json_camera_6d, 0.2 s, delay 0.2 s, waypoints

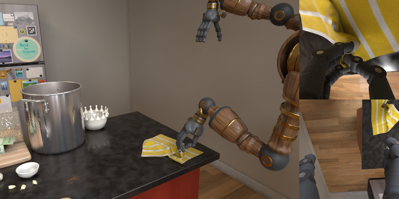R 323 -324 1289, 0 96 28, -83 16 -54, 126, tips 0 -75 145, 23 74 147, 0 74 147, -23 74 147. L 159 229 1157, -43 86 26, 90 41 15, 0, tips 0 -2 140, 23 2 142, 0 -17 148, -23 2 142. Camera 1514, 0 -96 -28
{"right": {"position": [0.323, -0.324, 1.289], "rotation": [0.563, 0.230, -0.794, -0.826, 0.162, -0.539], "gripper": 0.126, "thumb": [0.000, -0.075, 0.145], "index": [0.023, 0.074, 0.147], "middle": [0.000, 0.074, 0.147], "ring": [-0.023, 0.074, 0.147]}, "left": {"position": [0.159, 0.229, 1.157], "rotation": [-0.022, -0.297, 0.955, 0.901, 0.408, 0.148], "gripper": 0.000, "thumb": [0.000, -0.002, 0.140], "index": [0.023, 0.002, 0.142], "middle": [0.000, -0.017, 0.148], "ring": [-0.023, 0.002, 0.142]}}

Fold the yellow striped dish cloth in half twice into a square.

{"right": {"position": [0.325, -0.324, 1.288], "rotation": [0.564, 0.230, -0.793, -0.826, 0.162, -0.540], "gripper": 0.126, "thumb": [0.000, -0.075, 0.145], "index": [0.023, 0.074, 0.147], "middle": [0.000, 0.074, 0.147], "ring": [-0.023, 0.074, 0.147]}, "left": {"position": [0.169, 0.234, 1.169], "rotation": [-0.023, -0.298, 0.954, 0.901, 0.408, 0.149], "gripper": 0.000, "thumb": [0.000, -0.011, 0.134], "index": [0.023, 0.002, 0.142], "middle": [0.000, 0.001, 0.142], "ring": [-0.023, 0.002, 0.142]}}
